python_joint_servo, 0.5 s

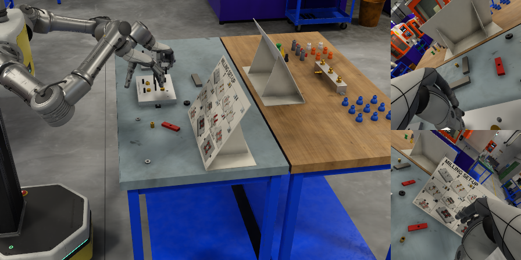R joints 56 74 -25 111 -109 91 -138, 581 -301 260, 0 0 -100, 100 0 0, 104, tips 9 -10 133, 25 112 135, 7 113 135, -11 113 131. L joints 63 37 -59 106 33 -100 88, 705 117 112, 5 2 -100, -94 -34 -5, 0, tips 18 -41 122, 19 -61 124, 7 -48 70, -11 -45 62. Torso joints 705. Base. Camera 514 -1835 1035, 14 83 -54, 99 -17 0
right.servo_j([0.981, 1.293, -0.431, 1.933, -1.904, 1.580, -2.403])
right.gripper.move(0.104)
right.move_thumb(0.009, -0.010, 0.133)
right.move_index(0.025, 0.112, 0.135)
right.move_middle(0.007, 0.113, 0.135)
right.move_ring(-0.011, 0.113, 0.131)
left.servo_j([1.101, 0.652, -1.033, 1.848, 0.580, -1.748, 1.543])
left.gripper.move(0.000)
left.move_thumb(0.018, -0.041, 0.122)
left.move_index(0.019, -0.061, 0.124)
left.move_middle(0.007, -0.048, 0.070)
left.move_ring(-0.011, -0.045, 0.062)
torso.move(0.705)
base.move(0.000, 0.000, 0.000)

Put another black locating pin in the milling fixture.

right.servo_j([0.980, 1.292, -0.431, 1.934, -1.904, 1.579, -2.401])
left.servo_j([1.099, 0.521, -1.115, 1.755, 0.508, -1.730, 1.611])
left.move_thumb(0.018, -0.045, 0.121)
left.move_index(0.020, -0.056, 0.122)
left.move_middle(0.007, -0.048, 0.069)
left.move_ring(-0.011, -0.046, 0.061)
